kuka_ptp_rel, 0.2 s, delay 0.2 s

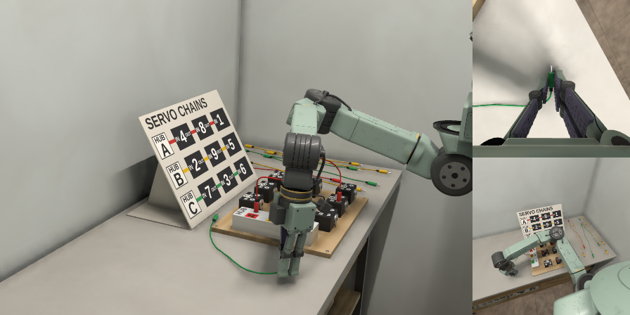R joints -3 108 -87 103 -76 86 -122, 504 425 34, 5 6 -100, -75 66 1, 10. Torso joints 599. Base. Camera 175 1448 604, 38 -87 -30, -91 -41 3

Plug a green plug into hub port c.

PTP_REL {A1 1.84, A2 -0.15, A3 1.05, A4 3.15, A5 -0.60, A6 -0.47, A7 -2.64}
GRIP(7.8)
